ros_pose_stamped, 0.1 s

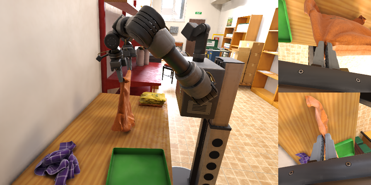R 464 -119 1160, -15 21 -97, -99 -1 15, 6. L 461 148 1160, -15 -21 -97, 5 -98 20, 6. Base. Camera 270 978 1414, 10 -93 -36, -99 -12 4
right_pose: {position: {x: 0.4638, y: -0.1192, z: 1.1597}, orientation: {x: -0.700, y: 0.702, z: 0.128, w: 0.022}}
right_gripper: {position: 0.0055}
left_pose: {position: {x: 0.4613, y: 0.1480, z: 1.1596}, orientation: {x: 0.992, y: 0.019, z: -0.076, w: 0.103}}
left_gripper: {position: 0.0055}
base: {forward: 0.0000, left: 0.0000, turn_left: 0.000}

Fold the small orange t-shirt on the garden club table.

right_pose: {position: {x: 0.4275, y: -0.1231, z: 1.1885}, orientation: {x: -0.700, y: 0.699, z: 0.143, w: 0.006}}
right_gripper: {position: 0.0072}
left_pose: {position: {x: 0.4240, y: 0.1441, z: 1.1893}, orientation: {x: 0.990, y: 0.017, z: -0.098, w: 0.102}}
left_gripper: {position: 0.0071}
